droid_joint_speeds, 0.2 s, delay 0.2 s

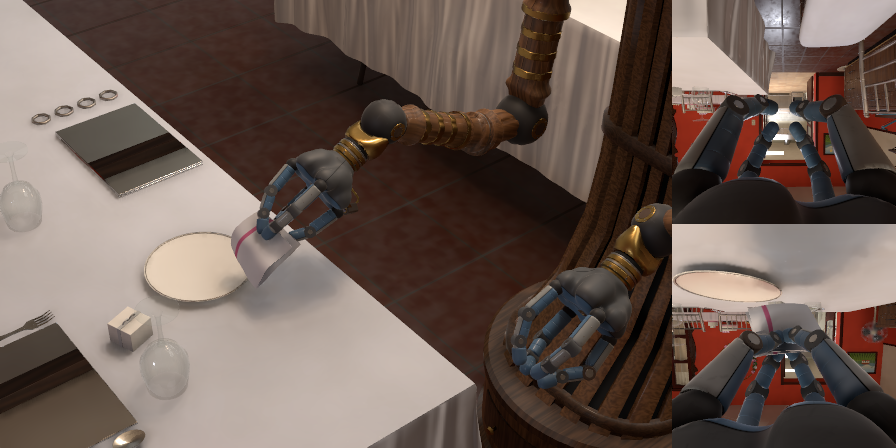R joints 10 2 -14 116 -3 -54 -41, 775 -212 874, 90 1 -44, 31 71 63, 4, tips 0 -10 180, 11 -3 180, -1 13 180, -12 5 180. L joints 63 92 -136 132 -13 -66 72, 653 312 883, 86 1 -50, -36 70 -61, 30, tips 0 25 179, 25 0 178, 0 -25 179, -25 0 178. Torso joints 315. Camera 1600 1093 2076, -47 -64 -61, -80 60 -1

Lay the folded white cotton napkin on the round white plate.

[0.15, 0.31, 0.12, -0.35, 0.30, -0.11, -0.28, 1.00, 0.000, 0.000, 0.000, 0.000, 0.000, 0.000, 0.000, 0.000, 0.000, 0.000, 0.000, 0.000, 0.00, 0.00, 0.00, 0.00, 0.00, 0.00, 0.00, 0.85, 0.000, 0.000, 0.000, 0.000, 0.000, 0.000, 0.000, 0.000, 0.000, 0.000, 0.000, 0.000, 0.000]
